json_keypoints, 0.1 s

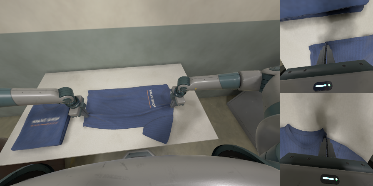R 481 -285 846, 0 0 -100, -100 -3 0, 3. L 460 350 845, 0 0 -100, 100 3 0, 5. Base. Head -5 55. Camera 127 -6 1560, 57 -5 -82, -9 -100 0
{"right": {"points": [480.5, -285.6, 966.3, 492.4, -284.8, 846.3, 468.9, -285.5, 846.3]}, "left": {"points": [460.3, 350.3, 965.2, 472.6, 350.5, 845.2, 447.4, 349.9, 845.3]}, "base": [0.0, 0.0, 0.000], "head": [-0.089, 0.960]}

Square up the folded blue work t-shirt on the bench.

{"right": {"points": [501.7, -285.1, 992.5, 513.5, -284.4, 872.5, 490.1, -285.0, 872.4]}, "left": {"points": [482.5, 351.6, 991.2, 494.0, 351.8, 871.2, 470.5, 351.3, 871.3]}, "head": [-0.091, 0.959]}
